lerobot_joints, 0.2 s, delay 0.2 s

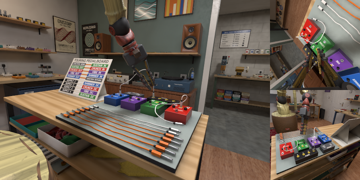R joints -19 28 7 108 -61 30 24, 685 95 156, 46 -31 -83, -59 59 -55, 17. Torso joints 254. Camera 120 -207 253, 81 55 -20, 57 -82 4
{"j1.pos": -18.8, "j2.pos": 27.6, "j3.pos": 6.5, "j4.pos": 107.9, "j5.pos": -61.1, "j6.pos": 30.0, "j7.pos": 24.4, "grip.pos": 13, "t1.pos": 254.2}

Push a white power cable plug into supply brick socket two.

{"j1.pos": -12.6, "j2.pos": 29.5, "j3.pos": 2.0, "j4.pos": 110.2, "j5.pos": -40.3, "j6.pos": 27.4, "j7.pos": -23.3, "grip.pos": 13, "t1.pos": 254.2}
